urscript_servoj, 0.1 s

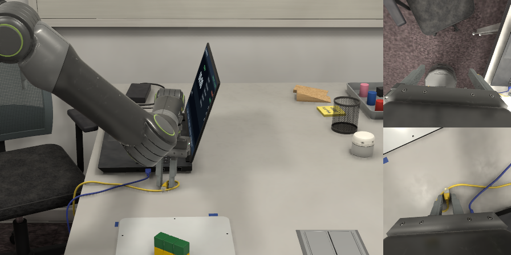R joints 4 47 83 49 -102 -170, 361 -516 16, -24 5 -97, 25 97 -1, 21. L joints 60 -19 56 -4 -113 27, 604 -53 199, 0 0 -100, 0 -100 0, 110. Torso joints 710. Camera -1109 -566 778, 92 -1 -38, -1 -100 0
servoj([0.0614, 0.8147, 1.4469, 0.8489, -1.7851, -2.9641]) # right
rq_move(206) # right
servoj([1.0432, -0.3390, 0.9753, -0.0713, -1.9682, 0.4746]) # left
rq_move(0) # left
set_torso([0.710])

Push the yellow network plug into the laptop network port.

servoj([0.0610, 0.8119, 1.4469, 0.8482, -1.7842, -2.9639]) # right
rq_move(255) # right
servoj([1.0436, -0.3390, 0.9741, -0.0710, -1.9676, 0.4749]) # left
